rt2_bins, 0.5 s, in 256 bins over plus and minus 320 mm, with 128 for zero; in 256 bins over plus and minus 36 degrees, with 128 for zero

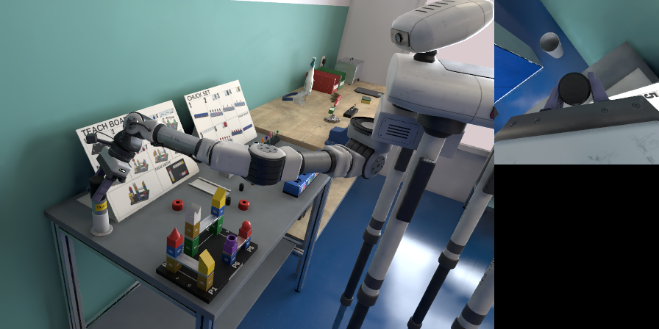R 909 383 1018, 33 47 -82, 83 -55 1, 42. Base. Camera 292 1009 1579, 26 -85 -47, -93 -35 12

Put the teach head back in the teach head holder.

0 128 128 128 128 128 128 98 128 128 128
